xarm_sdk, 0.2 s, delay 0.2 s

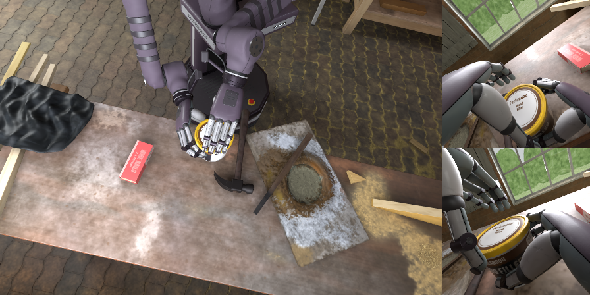R 543 -492 41, 84 35 -41, 46 -86 21, 97, tips 16 -10 140, 21 104 140, 4 100 141, -13 95 136, -27 99 121. L 541 -491 108, 5 -16 -99, -68 72 -15, 114, tips 15 28 135, 21 -115 136, 4 -116 136, -12 -117 132, -29 -119 113. Camera 821 -729 757, -30 31 -90, 55 83 10
right.set_servo_cartesian([543.5, -492.3, 40.6, 153.4, -62.5, 51.9])
right.set_gripper_position(719)
right.move_thumb(16.1, -9.9, 140.4)
right.move_index(21.1, 103.5, 140.5)
right.move_middle(3.9, 99.9, 140.6)
right.move_ring(-13.0, 95.0, 136.2)
right.move_little(-27.1, 99.0, 121.0)
left.set_servo_cartesian([540.9, -491.3, 107.8, -171.3, -4.4, -137.3])
left.set_gripper_position(850)
left.move_thumb(15.5, 28.1, 134.9)
left.move_index(21.0, -115.1, 136.0)
left.move_middle(4.0, -116.4, 135.7)
left.move_ring(-12.4, -117.4, 131.5)
left.move_little(-29.0, -118.5, 113.2)

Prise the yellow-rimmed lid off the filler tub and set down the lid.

right.set_servo_cartesian([543.4, -492.1, 39.9, 153.3, -62.4, 52.1])
right.set_gripper_position(607)
right.move_thumb(18.3, 21.1, 141.4)
right.move_index(20.6, 82.3, 141.4)
right.move_middle(3.4, 90.7, 140.6)
right.move_ring(-12.9, 94.1, 136.2)
left.set_servo_cartesian([541.2, -491.4, 84.3, -171.3, -4.4, -137.3])
left.move_thumb(15.4, 31.9, 132.8)
left.move_index(21.0, -117.1, 136.4)
left.move_middle(4.1, -117.3, 136.3)
left.move_ring(-12.5, -117.4, 131.6)
left.move_little(-29.1, -117.9, 113.0)
